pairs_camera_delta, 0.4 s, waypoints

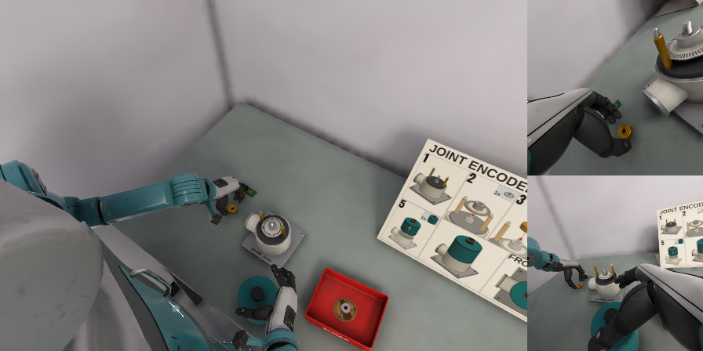R -9 251 768, -53 -4 85, 67 -63 39, 96, tips 15 -13 123, 24 106 124, 7 106 125. L -92 84 1010, 7 58 81, -60 68 -44, 40, tips 15 -19 124, 24 -74 126, 7 -74 125. Base. Camera 893, -7 -58 -81

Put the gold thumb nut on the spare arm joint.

R: position x=+0 y=+0 z=+0 thumb thumb_x=+1 thumb_y=+0 thumb_z=+0 index index_x=+0 index_y=+0 index_z=+0 middle middle_x=+0 middle_y=+1 middle_z=+0 | L: position x=+1 y=+10 z=+13 grip=-1 thumb thumb_x=+0 thumb_y=-1 thumb_z=+0 index index_x=+0 index_y=+0 index_z=+0 | base forward=+0 left=+0 turn_left=+0.0
